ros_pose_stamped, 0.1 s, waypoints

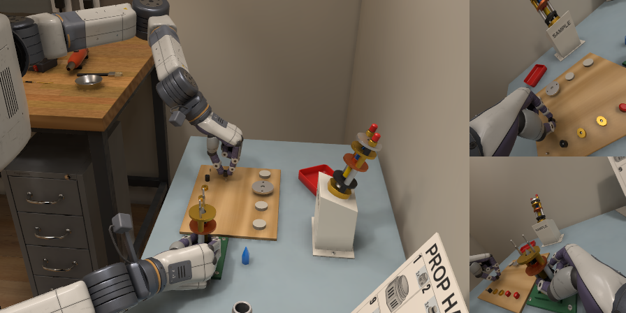R 539 -107 864, 5 93 -36, 99 -1 12, 7, tips 22 31 124, 17 63 125, 6 43 72, -10 40 64, -21 39 58. L 549 163 860, 2 0 -100, -100 0 -2, 0, tips 15 -36 125, 16 -56 126, 6 -45 62, -10 -43 56, -22 -42 51. Base. Camera 677 -840 1475, -9 86 -50, 99 11 1
right_pose: {position: {x: 0.5390, y: -0.1067, z: 0.8641}, orientation: {x: -0.561, y: -0.603, z: -0.436, w: 0.362}}
right_gripper: {position: 0.0073}
right_thumb: {thumb_x: 0.0222, thumb_y: 0.0309, thumb_z: 0.1237}
right_index: {index_x: 0.0169, index_y: 0.0630, index_z: 0.1250}
right_middle: {middle_x: 0.0058, middle_y: 0.0434, middle_z: 0.0721}
right_ring: {ring_x: -0.0101, ring_y: 0.0400, ring_z: 0.0645}
right_little: {little_x: -0.0211, little_y: 0.0389, little_z: 0.0582}
left_pose: {position: {x: 0.5495, y: 0.1628, z: 0.8605}, orientation: {x: -0.707, y: 0.708, z: -0.008, w: 0.009}}
left_gripper: {position: 0.0001}
left_thumb: {thumb_x: 0.0148, thumb_y: -0.0355, thumb_z: 0.1245}
left_index: {index_x: 0.0159, index_y: -0.0559, index_z: 0.1263}
left_middle: {middle_x: 0.0063, middle_y: -0.0453, middle_z: 0.0625}
left_ring: {ring_x: -0.0100, ring_y: -0.0429, ring_z: 0.0561}
left_little: {little_x: -0.0221, little_y: -0.0421, little_z: 0.0510}
base: {forward: 0.0000, left: 0.0000, turn_left: 0.000}

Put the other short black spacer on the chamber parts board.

right_pose: {position: {x: 0.5389, y: -0.1069, z: 0.8510}, orientation: {x: -0.568, y: -0.606, z: -0.426, w: 0.360}}
right_gripper: {position: 0.0083}
right_thumb: {thumb_x: 0.0148, thumb_y: 0.0296, thumb_z: 0.1239}
right_index: {index_x: 0.0150, index_y: 0.0634, index_z: 0.1251}
right_middle: {middle_x: 0.0067, middle_y: 0.0435, middle_z: 0.0709}
right_ring: {ring_x: -0.0103, ring_y: 0.0402, ring_z: 0.0643}
right_little: {little_x: -0.0210, little_y: 0.0393, little_z: 0.0576}
left_pose: {position: {x: 0.5511, y: 0.1621, z: 0.8579}, orientation: {x: -0.707, y: 0.707, z: -0.008, w: 0.008}}
left_gripper: {position: 0.0002}
left_thumb: {thumb_x: 0.0158, thumb_y: -0.0465, thumb_z: 0.1206}
left_index: {index_x: 0.0180, index_y: -0.0435, index_z: 0.1221}
left_middle: {middle_x: 0.0062, middle_y: -0.0453, middle_z: 0.0623}
left_ring: {ring_x: -0.0102, ring_y: -0.0428, ring_z: 0.0560}
left_little: {little_x: -0.0218, little_y: -0.0421, little_z: 0.0509}
base: {forward: -0.0004, left: 0.0000, turn_left: 0.000}
